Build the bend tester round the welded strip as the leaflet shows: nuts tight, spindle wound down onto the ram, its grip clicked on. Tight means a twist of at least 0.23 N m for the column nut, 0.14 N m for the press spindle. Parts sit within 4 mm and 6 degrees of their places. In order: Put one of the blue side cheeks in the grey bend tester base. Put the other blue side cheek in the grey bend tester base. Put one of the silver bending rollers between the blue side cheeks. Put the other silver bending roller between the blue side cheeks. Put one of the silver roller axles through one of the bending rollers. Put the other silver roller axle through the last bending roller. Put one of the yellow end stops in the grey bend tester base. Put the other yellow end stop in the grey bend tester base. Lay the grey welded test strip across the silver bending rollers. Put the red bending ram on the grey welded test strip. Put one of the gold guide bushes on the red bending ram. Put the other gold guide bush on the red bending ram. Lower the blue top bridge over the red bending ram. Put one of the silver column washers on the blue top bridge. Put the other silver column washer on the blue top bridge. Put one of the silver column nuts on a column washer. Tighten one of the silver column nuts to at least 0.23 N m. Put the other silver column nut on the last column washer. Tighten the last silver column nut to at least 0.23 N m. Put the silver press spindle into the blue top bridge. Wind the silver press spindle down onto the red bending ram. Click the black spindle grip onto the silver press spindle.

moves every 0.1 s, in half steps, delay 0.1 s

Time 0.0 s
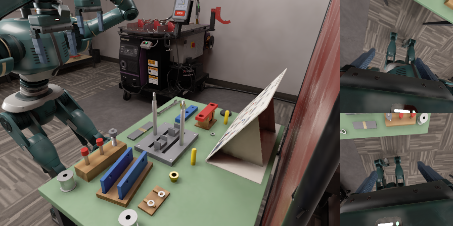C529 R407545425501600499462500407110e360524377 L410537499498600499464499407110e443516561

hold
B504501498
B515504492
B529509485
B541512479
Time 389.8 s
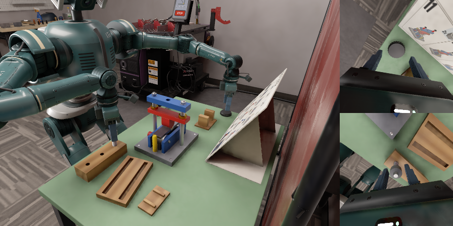C529 R446610405501600501539500408044e395555352 L568620480498600498490498401075e518555539

R500500500500500500460
R502500500500500500460
R502500500500500500461
hold
hold
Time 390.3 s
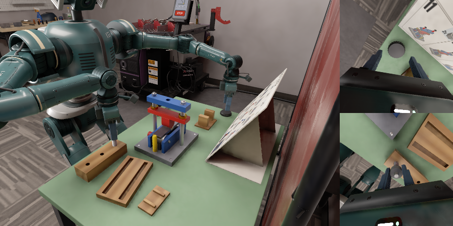C529 R447610405501600501539500408029e395555352 L568620480498600498490498401075e518555539

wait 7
R500492498
R500482498
R500468500
R500458500
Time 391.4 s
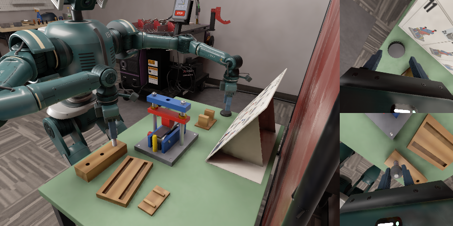C529 R446606405501600501539500408029e395553352 L568620480498600498490498401075e518555539

R502448500
R502442500
R504442502
R508444504
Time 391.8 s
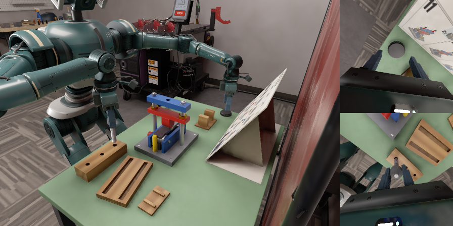C529 R447594405502600501539500408029e396548352 L568620480498600498490498401075e518555539

R516448503500502500500e518468505
R522448505 Le500496500
R526450507500502500500
R530452509498504500500
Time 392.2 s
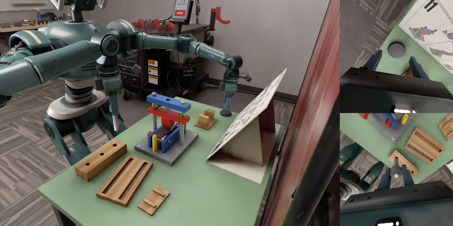C529 R452582406501600501538500408029e402541354 L569619480498600498490498401075e518554539

R533456511
R535456510500502500500
R539458512500504500500
R541460514
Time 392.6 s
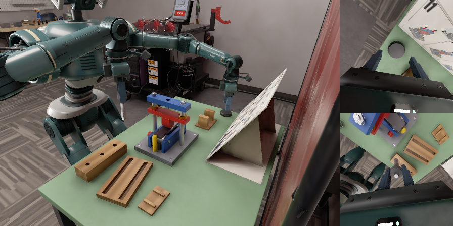C529 R459573409501600500535500406029e410536357 L568620480498600498490498401075e518554539

R545464516500502498500e533466523
R547470516500504498500e531460525
R547472516500504500500
R547472516
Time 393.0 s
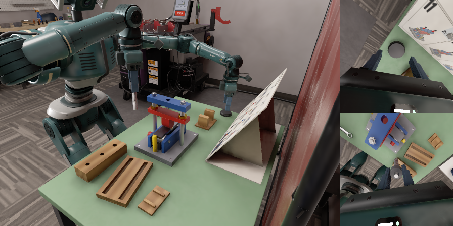C529 R469565413501600500533500406029e418529363 L568619480498600498490498401075e518554539

R549470516500504500500
R547470516
R547470518500504498500
R547472518
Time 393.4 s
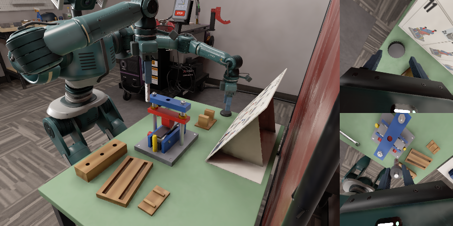C529 R479560416501600500531500405029e425526368 L568620480498600498490498401075e518554539

R549482518500502498500
R547492518500504500500
R541502516
R533508513
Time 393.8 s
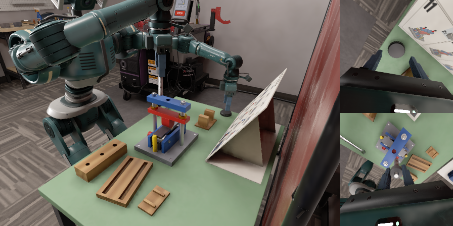C529 R490557420501600500529500404029e434523378 L568620480498600498490498401075e518554539

R524510509500502498500
R518506507
R510504506
R504502504
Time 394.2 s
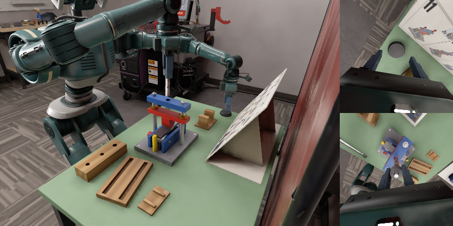C529 R495559422501600500528500404029e437524380 L568620480498600498490498401075e518554539

R502500502
hold
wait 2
R500500500
R500502500
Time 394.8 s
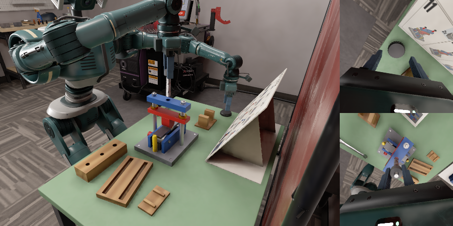C529 R495559422502600500528500404029e437524381 L568620480498600498490498401075e518554539

R500504500
R500504500
R500506500
R500508500
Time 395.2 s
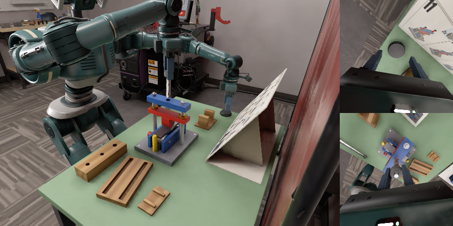C529 R495560422502600500528500404029e437525380 L568620480498600498490498401075e518554539

R500508498
R500508500
R500508500
R498508500
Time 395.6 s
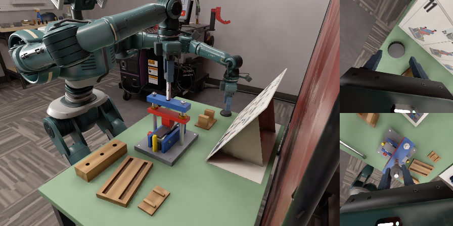C529 R495562422502600500528500404029e437526380 L568620480498600498490498401075e518554539

R498506500
R500506500
hold
R500502502
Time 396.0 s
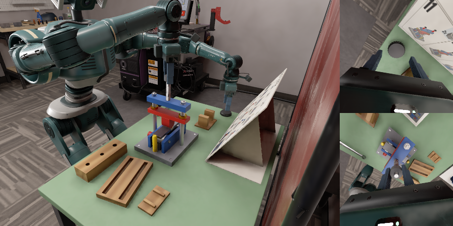C529 R495564422502600500528500404029e437526380 L568620480498600498490498401075e518554539

hold
R500500500
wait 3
R500500500
R500504498
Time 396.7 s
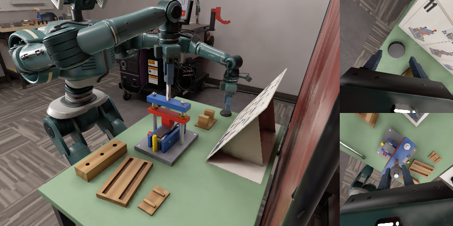C529 R495564422502600500528500404029e437527380 L568620480498600498490498401075e518554539

R500506498
R500504500
R500504500
hold
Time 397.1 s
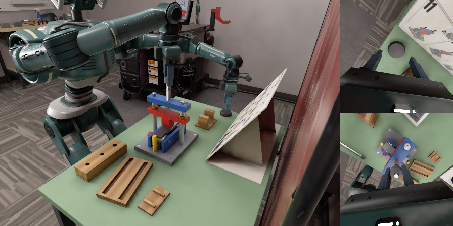C529 R495566422502600500528500404029e437528379 L568620480498600498490498401075e518554539

hold
hold
R500502500
R500504500
R500506500
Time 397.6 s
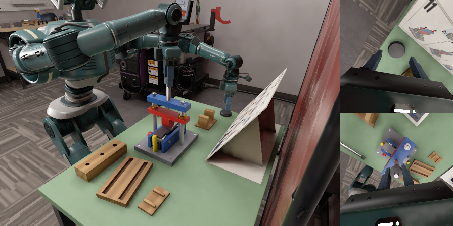C529 R495566422501600500528500404029e437528379 L568620480498600498490498401075e518554539

R500506500
R500504500
R500502500
R500502500
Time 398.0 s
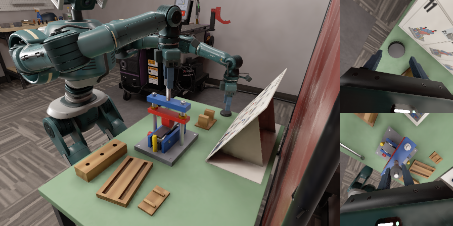C529 R495568422501600500528500404029e437529379 L568620480498600498490498401075e518554539

hold
hold
hold
R500500500
R500502500
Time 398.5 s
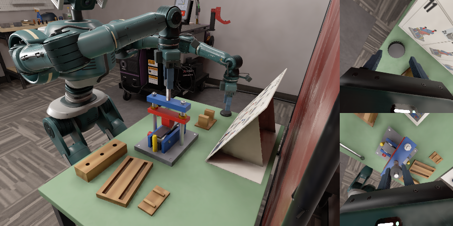C529 R495568422501600500528500404029e437529379 L568620480498600498490498401075e518554539

R500506500
R500506500
R500504500
R500504500
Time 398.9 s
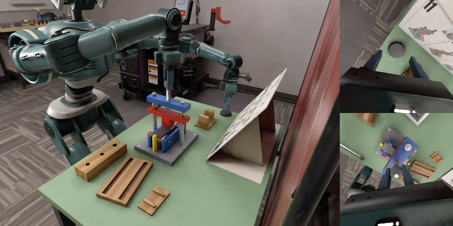C529 R495569422501600500528500404029e437529378 L568620480498600498490498401075e518554539

hold
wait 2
R500500500
R500502500
R500506500
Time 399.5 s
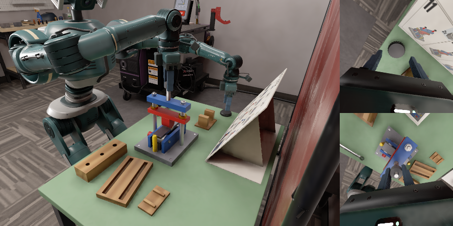C529 R495570422502600500528500404029e437530378 L568620480498600498490498401075e518554539

R500506500
R500504500
R500502500e498494500
R500502500
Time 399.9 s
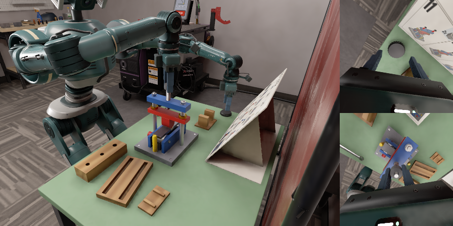C529 R495572422501600500528500404029e437530378 L568620480498600498490498401075e518554539

hold
hold
R500500500
R500504500
R500506500
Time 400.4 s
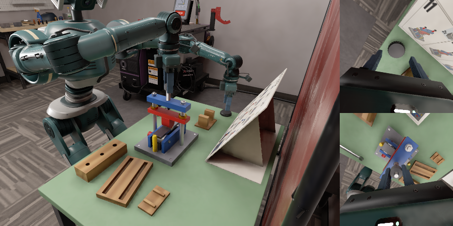C529 R495572422502600500528500404029e437530378 L568620480498600498490498401075e518554539

R500506500
R502504498
hold
R502506498
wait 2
R502506498500516500500
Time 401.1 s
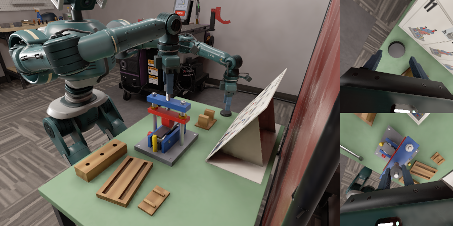C529 R495573422501600500528500404029e437530378 L568619480498600498490498401075e518554539

R500506498500532500500
R500506500500550500500
R500506500500566500500
R500504500500578500500
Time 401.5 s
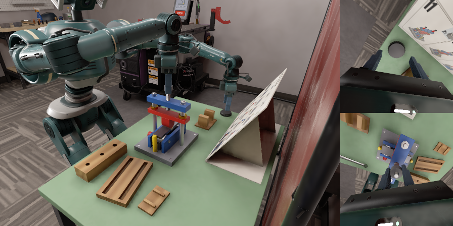C529 R495573423502600500492500400029e437530378 L568620480498600498490498401075e518555539

R500504500500584500500
R500504500500588500500
R500504500500590500500
R500504502500590500500e496486502
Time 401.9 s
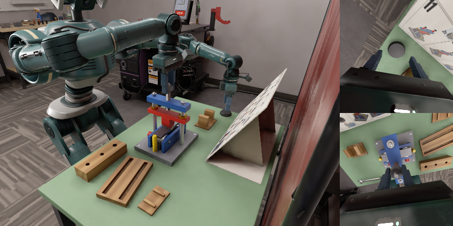C529 R495573424501600499433500426029e437528378 L568620480498600498490498401075e518555539

R500504502500590500500
R502504502500588500500
R502504502500590500500
R502504502500588500500
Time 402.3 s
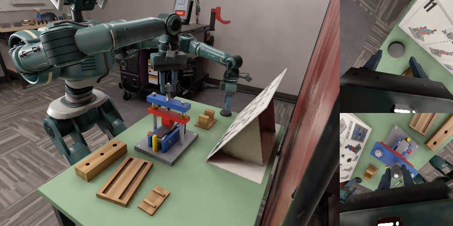C529 R497573424500600498401500485029e436525379 L568619480498600498490498401075e518555539

R502504502500588500500
R502504502500588500500
R502504500500590500500e496484504
R502504500500590500500
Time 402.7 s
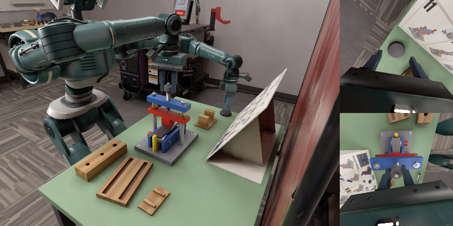C529 R498573424499600499414500550029e435522379 L568619480498600498490498401075e518555539

R502504500500588500500
R502504500500588500500
R504504500500590500500
R502504500500590500500
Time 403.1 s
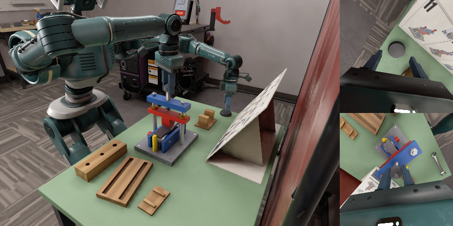C529 R499573423498600500457500590029e435520380 L568619480498600498490498401075e518555539

R502504498500588500500
R502504498500588500500e496480506
R502504498500590500500
R502504498500590500500
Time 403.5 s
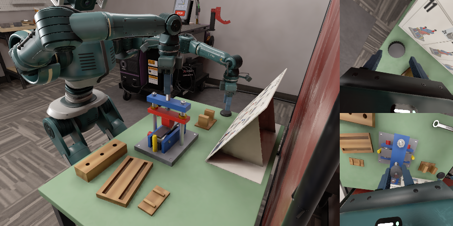C529 R498573421499600501531500595029e434516381 L568619480498600498490498401075e518555539

R502504498500588500500
R502504498500588500500
R502504498500588500500
R502504498500588500500
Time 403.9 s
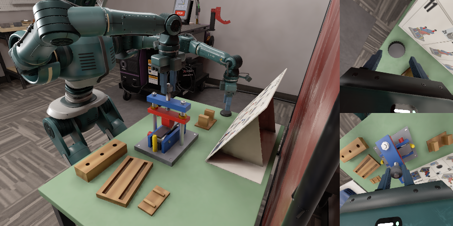C529 R497573420499600501583500555029e433513383 L568619480498600498490498401075e518555539

R500504498500590500500
R500504498500590500500
R500504498500586500500e497478514
R500504498500576500500
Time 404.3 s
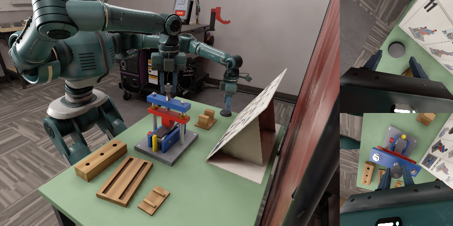C529 R496573420500600502600500491029e432508385 L568620480498600498490498401075e518555539

R500504498500566500500
R500504498500548500500
R500504498500532500500
R500504498500520500500
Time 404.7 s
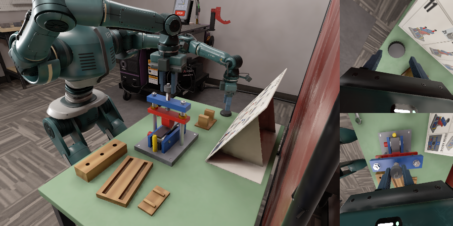C529 R495573421501600501589500454029e431506387 L568619480498600498490498401075e518555539

R500504498500510500500
R500504498500504500500
hold
hold
R500506498500500500515
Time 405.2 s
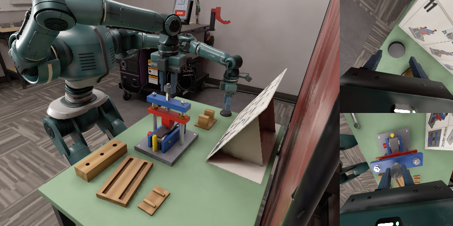C529 R495573421501600501587500450029e431506387 L568619480498600498490498401075e518555539

R500506498500500500508
hold
hold
R500498502500488500500
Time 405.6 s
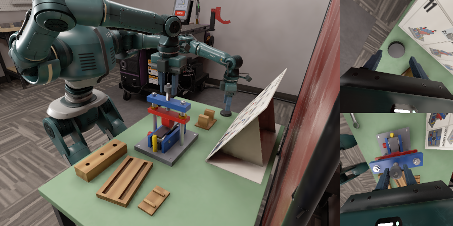C529 R495574420501600501587500450037e431506387 L568620480498600498490498401075e518555539

R500498500500468500500
R500500500500442500500
R500502500500418500500
R500500500500406500500
